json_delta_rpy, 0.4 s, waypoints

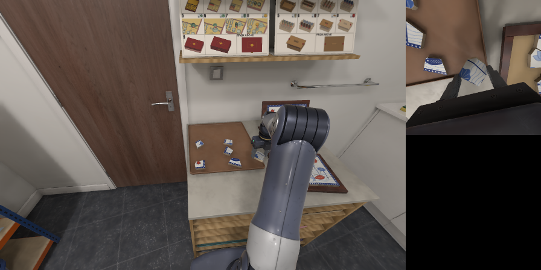R 545 -209 906, 0 0 -100, 8 -100 0, 62. Base. Camera 27 144 1492, 77 -7 -63, -10 -100 0

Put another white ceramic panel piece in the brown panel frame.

{"arm": {"position": {"x": -43.4, "y": -93.3, "z": -5.7}, "rotation": {"roll": -0.1, "pitch": -0.4, "yaw": -25.2}, "grip": 0.47}, "base": {"forward": 0.0, "left": 0.1, "turn_left": 0.0}}
